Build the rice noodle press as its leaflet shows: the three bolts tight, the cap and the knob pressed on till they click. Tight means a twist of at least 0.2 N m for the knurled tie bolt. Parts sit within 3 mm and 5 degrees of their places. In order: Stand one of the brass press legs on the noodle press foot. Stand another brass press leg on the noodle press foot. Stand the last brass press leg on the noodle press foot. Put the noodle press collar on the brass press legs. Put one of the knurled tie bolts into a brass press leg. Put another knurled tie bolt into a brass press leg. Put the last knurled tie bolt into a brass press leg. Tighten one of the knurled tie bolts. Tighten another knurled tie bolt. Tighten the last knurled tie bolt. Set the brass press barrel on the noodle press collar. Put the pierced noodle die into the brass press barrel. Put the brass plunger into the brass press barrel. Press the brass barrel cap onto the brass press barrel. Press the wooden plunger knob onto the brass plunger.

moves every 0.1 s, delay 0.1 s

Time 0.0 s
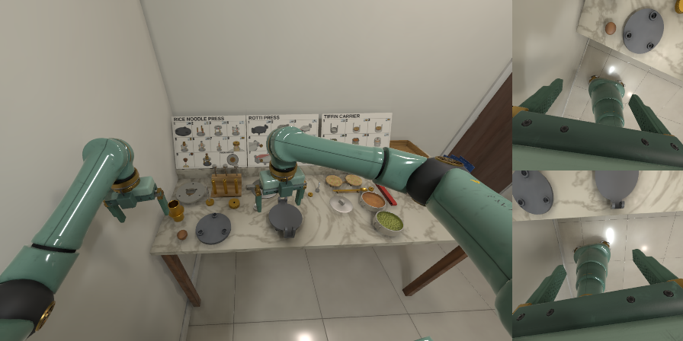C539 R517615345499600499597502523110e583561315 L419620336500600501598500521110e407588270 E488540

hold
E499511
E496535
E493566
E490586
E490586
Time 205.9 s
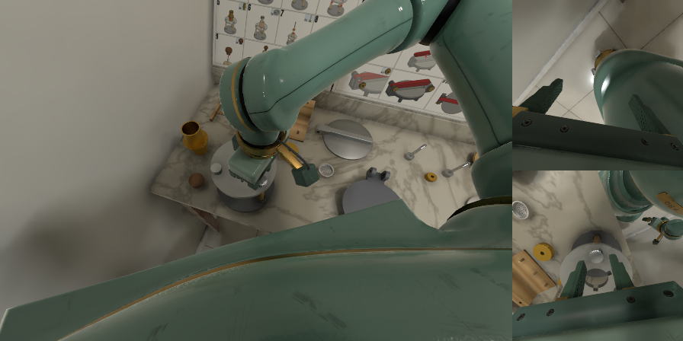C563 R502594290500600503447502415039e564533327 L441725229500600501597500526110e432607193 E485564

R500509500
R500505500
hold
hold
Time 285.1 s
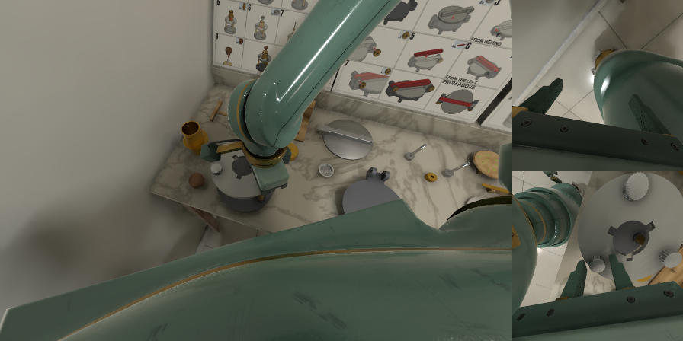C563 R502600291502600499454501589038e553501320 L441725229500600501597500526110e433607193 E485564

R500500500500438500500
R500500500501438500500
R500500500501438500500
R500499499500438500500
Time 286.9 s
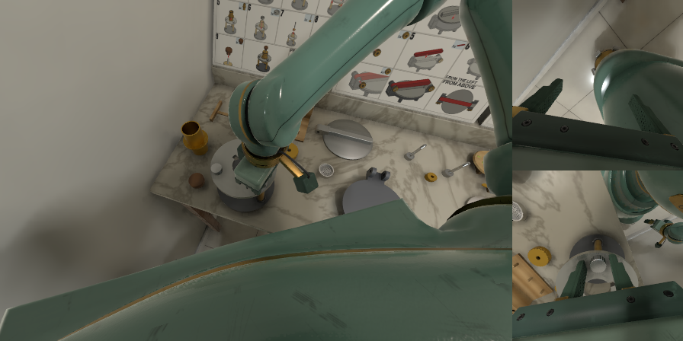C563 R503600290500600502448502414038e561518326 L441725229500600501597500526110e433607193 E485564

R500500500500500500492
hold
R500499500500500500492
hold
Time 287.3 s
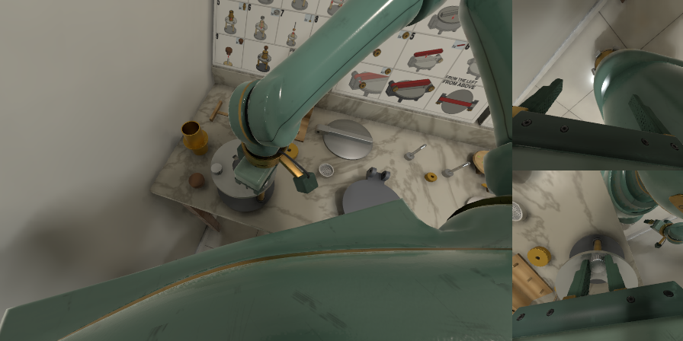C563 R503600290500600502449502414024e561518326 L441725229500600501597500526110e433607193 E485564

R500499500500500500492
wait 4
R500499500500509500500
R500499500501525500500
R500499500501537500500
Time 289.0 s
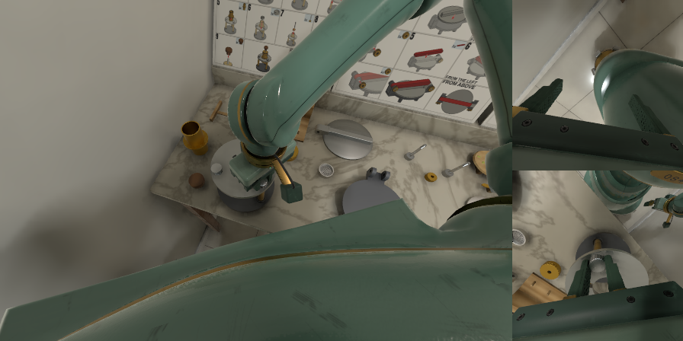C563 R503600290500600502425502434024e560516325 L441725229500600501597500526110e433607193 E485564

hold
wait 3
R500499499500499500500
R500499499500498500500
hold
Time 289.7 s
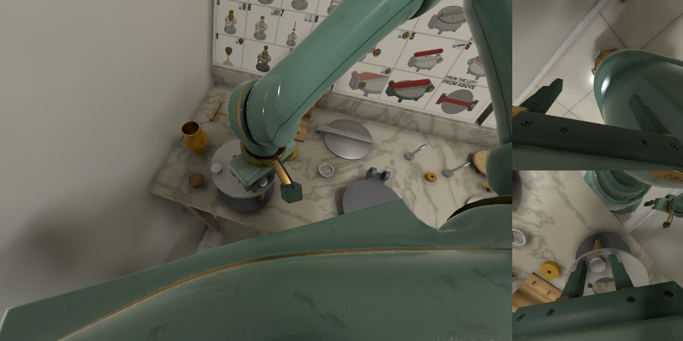C563 R503600290500600502425502434038e559516325 L441725229500600501597500526110e433607193 E485564

R501500500
hold
hold
hold
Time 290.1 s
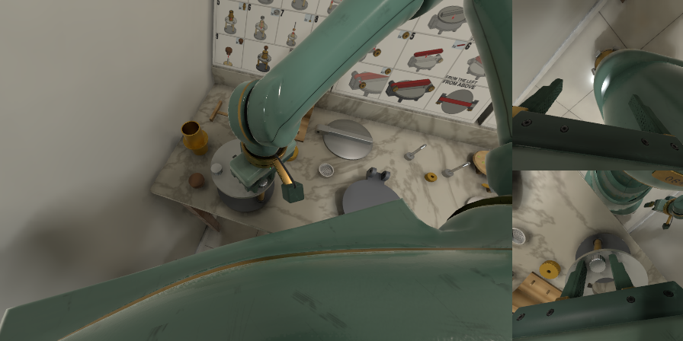C563 R503600290500600502426502433038e560516325 L441725229500600501597500526110e433607193 E485564

R500500500500500500492
hold
R500499500500500500492
hold
R500499500500500500492
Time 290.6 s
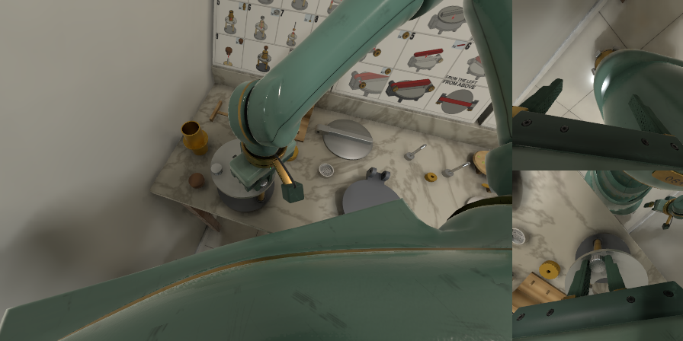C563 R503600290500600502426502433024e560516325 L441725229500600501597500526110e433607193 E485564

hold
R500499500500500500492
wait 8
R500499500500503500500
R500499500500507500500
R500499500500510500500
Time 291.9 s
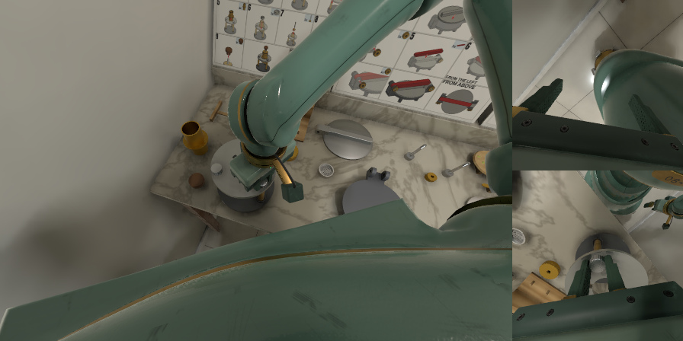C563 R503600290500600502425502434024e560516325 L441725229500600501597500526110e433607193 E485564

R500499500501510500500
R500499500501508500500
R501499499500506500500
R501499499500504500500
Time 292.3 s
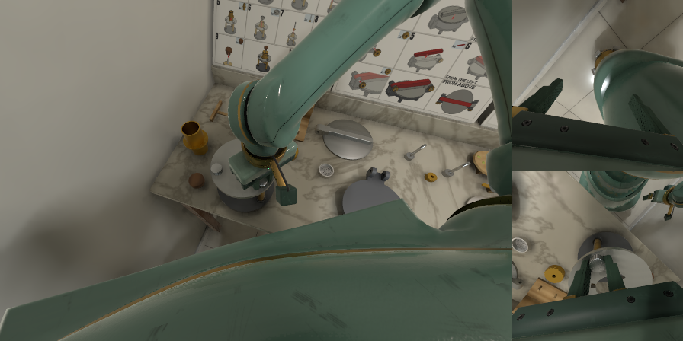C563 R503600290501600503418502443024e559515325 L441725229500600501597500526110e433607193 E485564

R500499499500504500500
R500499499500505500500
R500499499500505500500
R500499500500504500500
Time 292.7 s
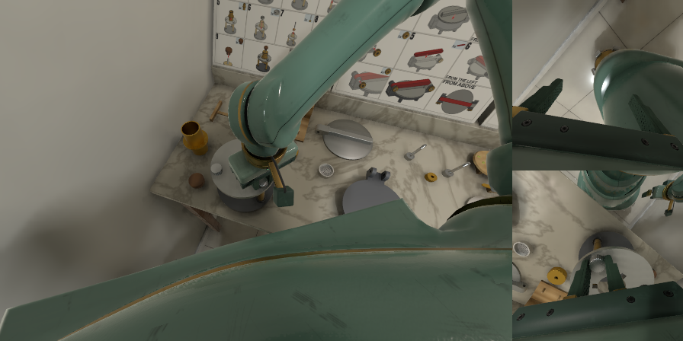C563 R503600290501600503415502448024e559514325 L441725229500600501597500526110e432607193 E485564

R500499500500504500500
R500500500500499500500
hold
hold
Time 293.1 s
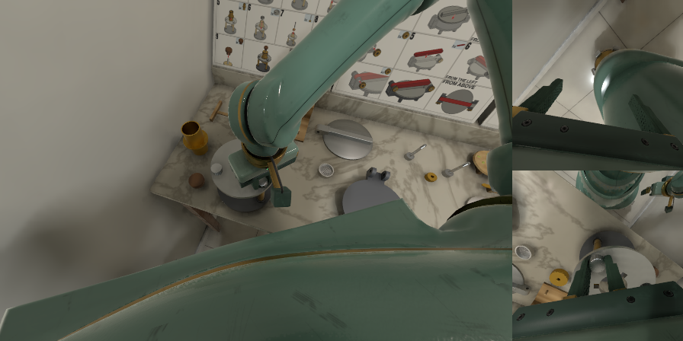C563 R503600290501600502413502450024e559514325 L441725229500600501597500526110e433607193 E485564

hold
hold
R500500500500500500515
R500500500500500500514
hold
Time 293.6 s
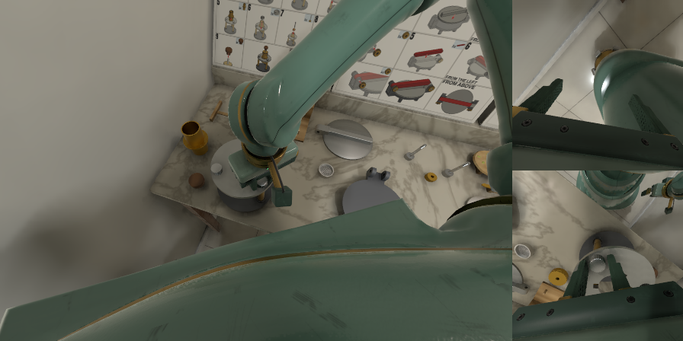C563 R503601291501600502414502450039e559514325 L441725229500600501597500526110e433607193 E485564

hold
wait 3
R500499499500490500500
R500499499500482500500
R500500500500486500500
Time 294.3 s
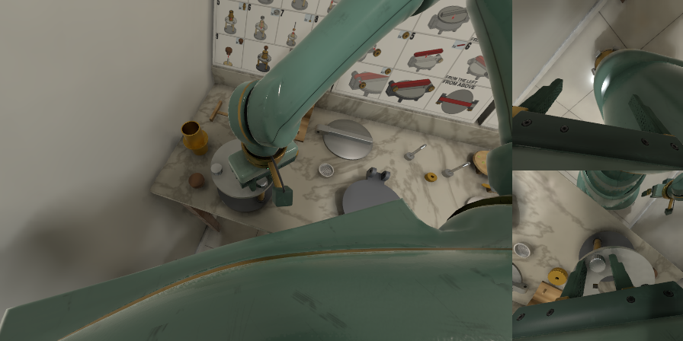C563 R503600290500600503419502442038e559515325 L441725229500600501597500526110e433607193 E485564

R501500500
hold
hold
hold
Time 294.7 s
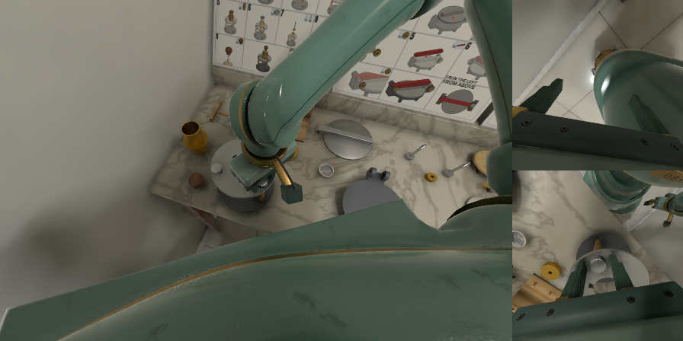C563 R503601290500600502424502435038e560516325 L441725229500600501597500526110e433607193 E485564

R499500500500500500462
hold
hold
hold
hold
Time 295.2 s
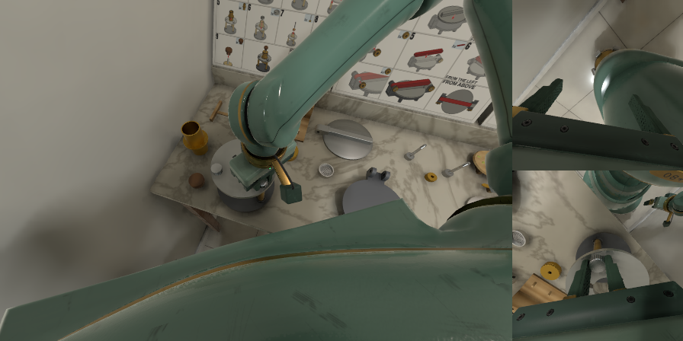C563 R503601290500600502424502435024e559516325 L441725229500600501597500526110e433607193 E485564

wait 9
R500499500500502500500
R500499500500507500500
R501499500500511500500
R501499499500510500500
R500499499500507500500
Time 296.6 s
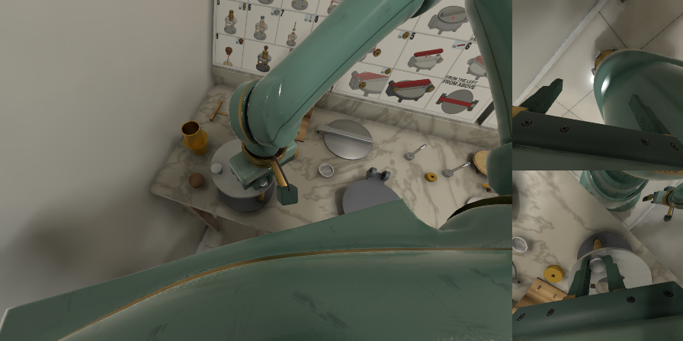C563 R503601290500600502418502443024e560515325 L441725229500600501597500526110e433607193 E485564

R500499500500506500500
R500499500500505500500
R500500499500499500500
hold
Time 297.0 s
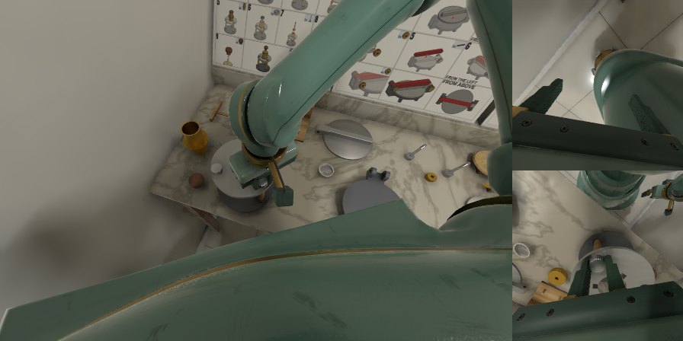C563 R503601290500600502415502448024e559514325 L441725229500600501597500526110e433607193 E485564

hold
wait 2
R500500500500499500515
R500500500500499500514
hold
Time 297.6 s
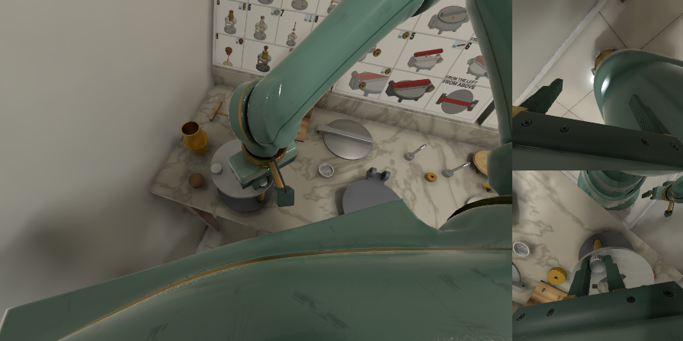C563 R503601290500600502416502446032e559515325 L441725229500600501597500526110e433607193 E485564

hold
hold
R500499499
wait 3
R500497500
R500493500
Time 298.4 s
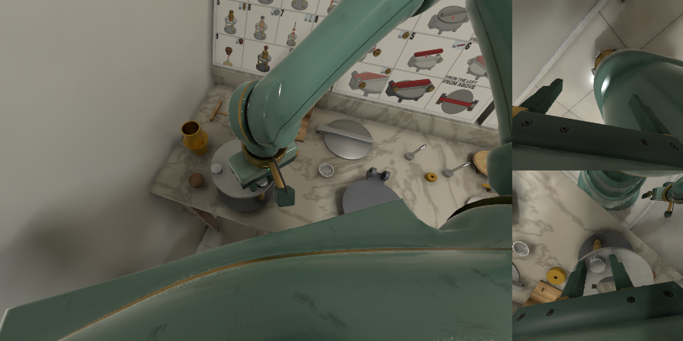C563 R503600290500600502416502446038e559515325 L441725229500600501597500526110e433607193 E485564

R500487500
R500483501
R499483507
R497485514
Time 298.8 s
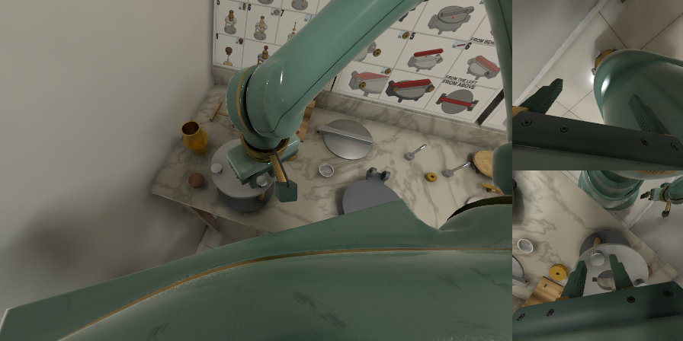C563 R503595291500600502416502446038e560511324 L441725229500600501597500526110e433607193 E485564

R495491520
R494497525
R494500526
R494500527
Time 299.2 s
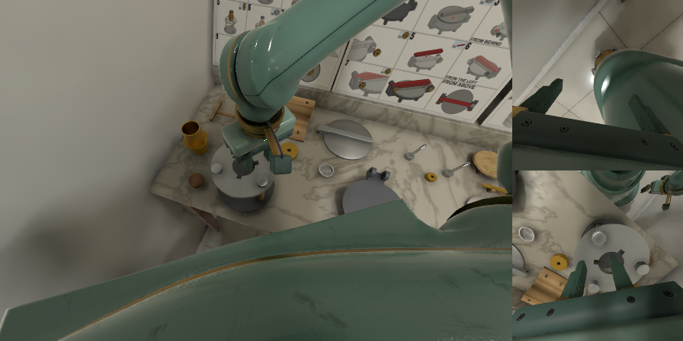C563 R501592300500600502416502446038e564510323 L441725229500600501597500526110e433607193 E485564

R494500526
R494501525
R494503525
R494505523500500500500
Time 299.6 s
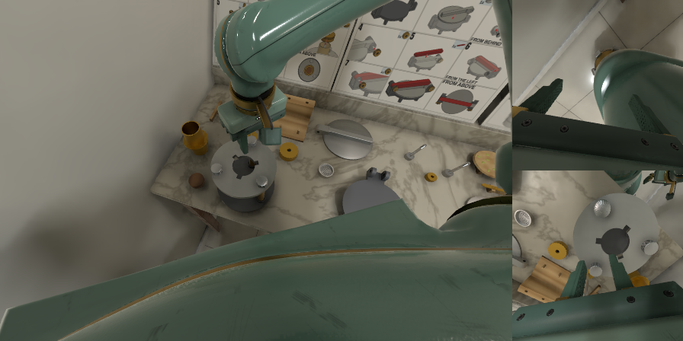C563 R498592310501600502416502446038e565512324 L441725229500600501597500526110e433607193 E485564

R496510515
R498514507
R500513502
R500508500
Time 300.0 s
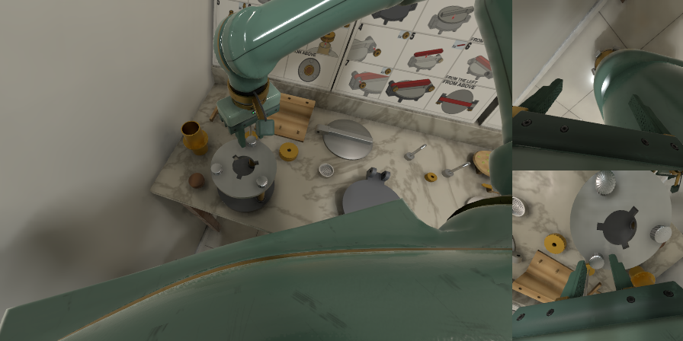C563 R497597316501600502416502446038e564517325 L441725229500600501597500526110e433607193 E485564

R500504500
hold
hold
hold
R501499500500500500492
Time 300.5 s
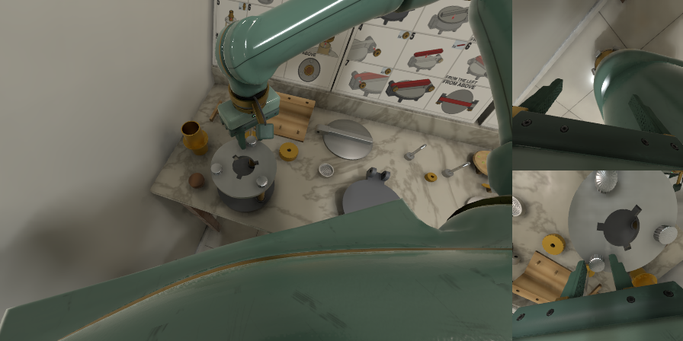C563 R497599316501600502416502446038e564518326 L441725229500600501597500526110e433607193 E485564

hold
hold
R500499500
hold
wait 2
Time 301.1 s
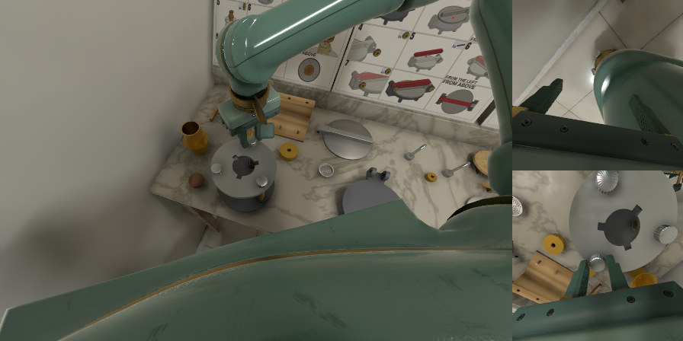C563 R497598316501600502416502446030e564518326 L441725229500600501597500526110e433607193 E485564

hold
R500500500500500500495
hold
R500500500500500500495
hold
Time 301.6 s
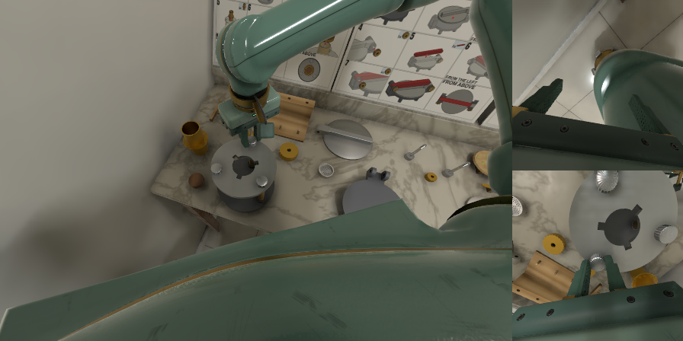C563 R497598317501600502416501446025e564518326 L441725229500600501597500526110e433607193 E485564

R500500500500500500495
R500500500500500500504
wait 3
R500500500500504500500
R500500500500510500500
R500500500500514500500
R500500500500516500500
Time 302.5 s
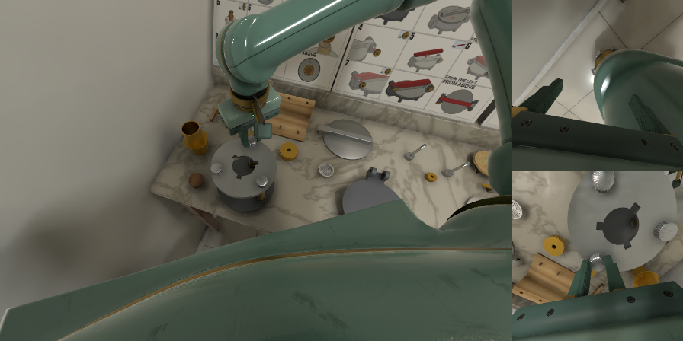C563 R497598317501600502413501451024e564518326 L441725229500600501597500526110e433607193 E485564

R500500500500516500500
R500500500500516500500
R500500499500516500500
R500500499500516500500
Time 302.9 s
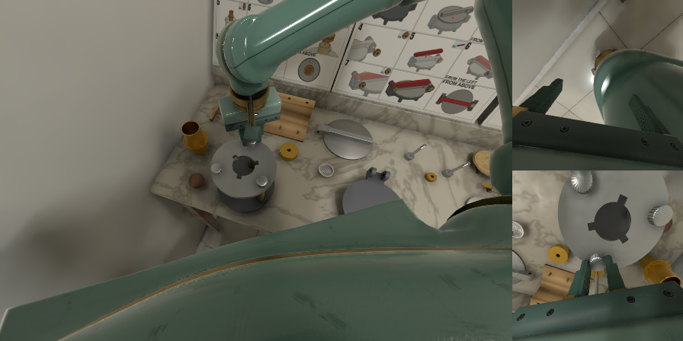C563 R497598317501600501404501472024e564516325 L441725229500600501597500526110e433607193 E485564

R500500499500515500500
R500500499500516500500
R500500499500516500500
R500500500500516500500
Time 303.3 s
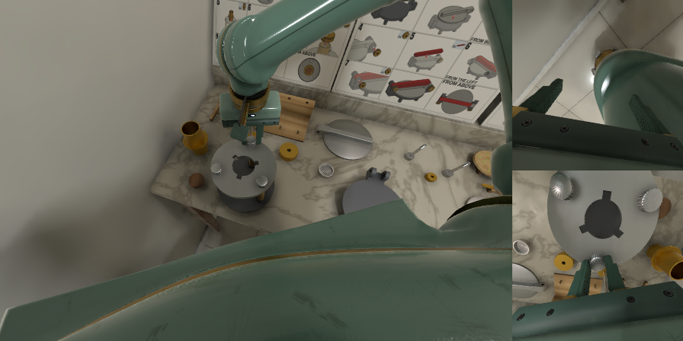C563 R497598317501600501400501498024e563514325 L441725229500600501597500526110e433607193 E485564

R500499500500516500500
R500499500500516500500
R500499500500516500500
R500499500500516500500
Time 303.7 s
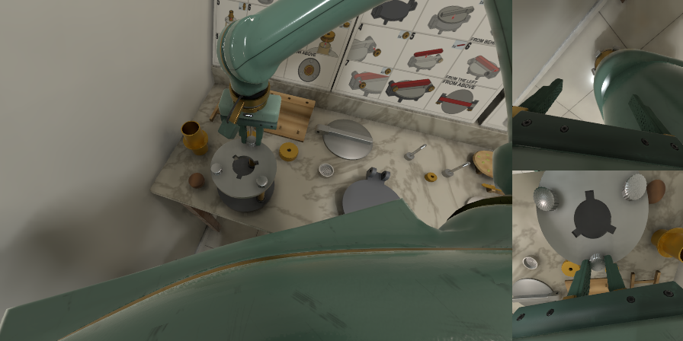C563 R497598317502600501402502518024e562512324 L441725229500600501597500526110e433607193 E485564

R500499500500515500500
R500499500500516500500
R500499500500513500500
hold
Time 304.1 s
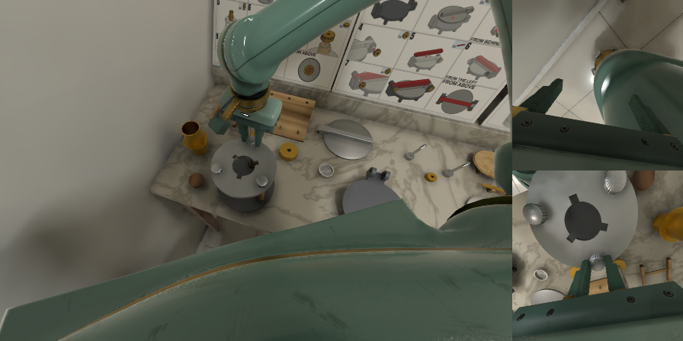C563 R497598317502600500409502541024e561510324 L441725229500600501597500526110e433607193 E485564

hold
hold
R500499500500509500500
R500499499500524500500
